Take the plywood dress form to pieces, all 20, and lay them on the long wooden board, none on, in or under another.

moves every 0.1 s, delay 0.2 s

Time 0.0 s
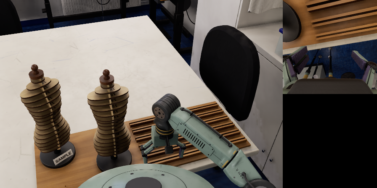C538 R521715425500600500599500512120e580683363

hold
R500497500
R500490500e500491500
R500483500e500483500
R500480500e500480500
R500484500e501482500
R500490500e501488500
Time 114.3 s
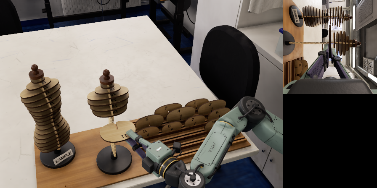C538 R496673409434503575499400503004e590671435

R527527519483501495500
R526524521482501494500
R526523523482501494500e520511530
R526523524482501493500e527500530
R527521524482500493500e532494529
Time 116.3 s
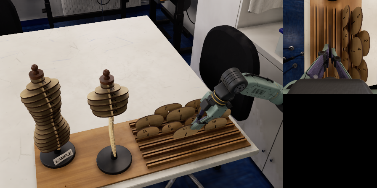C538 R558706462460592500470487595004e656698482

R503515522494501498500
R498517512498501499500
R498513505
R497507507500500500500
R496505511
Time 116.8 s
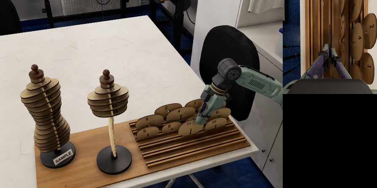C538 R561713472464593489470500595004e661701483

R497507508
R500506501
R501508497
R501509496
hold
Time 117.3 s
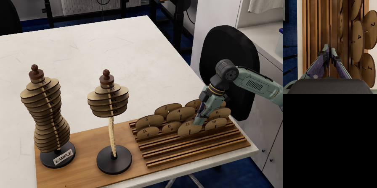C538 R560716473464593488470501595004e661703483

R500502499
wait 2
R500502500500500499514
R500502500500500499506
hold
R500500499
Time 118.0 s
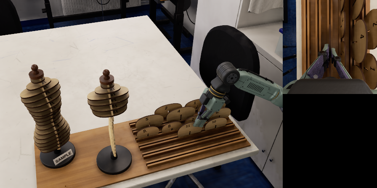C538 R561717473464593489470500595007e662704483

R502494500
R506485502
R501476498503500501500e499482500
R488470490507500502500e488473498
R478471483511500504500e483473497
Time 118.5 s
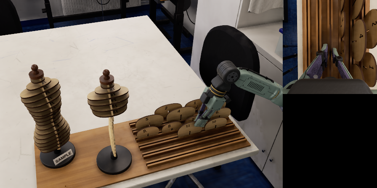C538 R562713473464593489470499595012e662700483

R473477481515499505500e481475496
R472481481517499506500
R472485480517500506500
R472486480518500507500
R473487480518500507500
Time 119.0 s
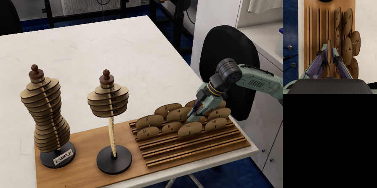C538 R549700464457589512471473592012e650686480

R473487479517500506500
R474486479517500506500
R473486479518499506500e477474484
R474486479518499506500
R474485478518500507500e471484482
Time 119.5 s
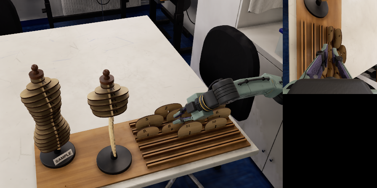C538 R534692453447575540475441577012e637673473

R475485478517500507500e467494483
R475485478517499506500e469493481
R475485478518499506500e467496479
R476484476518500506500e467498478
R477484477517500506500e470497477
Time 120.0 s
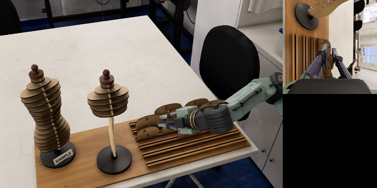C538 R519684441440551561483417552012e620667463

R477483477518500507500e470500476
R477482477518500507500e473498475
R476482476518499506500e475499475
R477480477518499506500e476503476
R476480482516499505500e478507480
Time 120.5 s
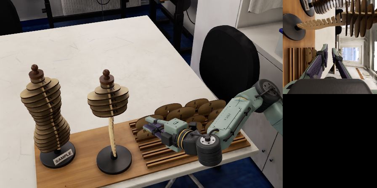C538 R506675428436521574493403522012e604666450

R476482491511500504500e482510485
R481488498506500503500e489508491
R489495501
R496499502501499500500
hold
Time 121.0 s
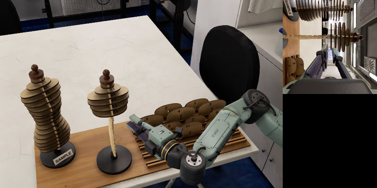C538 R494666422435500576500400501012e595669442

R500500501
hold
hold
R495500506500500500497
R489500513500500500506
